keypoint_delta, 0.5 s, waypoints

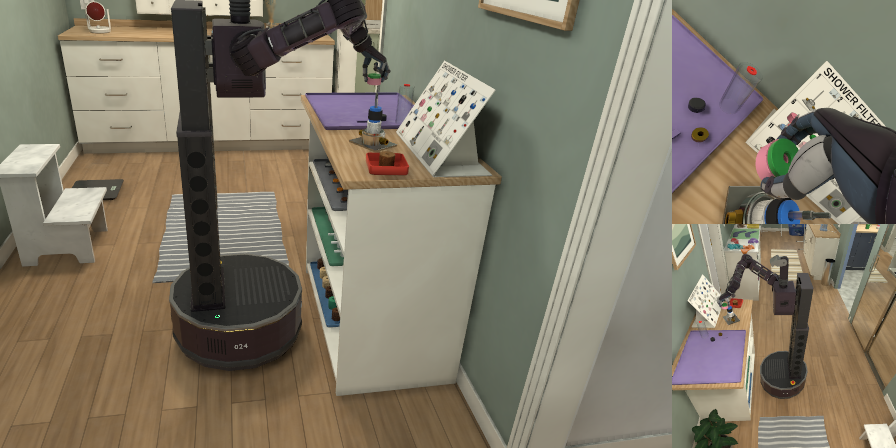R 151 397 1852, 1 100 1, 98 -1 22, 41, tips 13 12 105, 20 64 105, 5 65 105, -8 34 48, -18 34 43. Base. Camera 1463, 2 46 89, 100 -5 0

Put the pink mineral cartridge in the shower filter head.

R506474411513499507485500490t501524495i498488498m500487497r499502498l500501499 B500500500
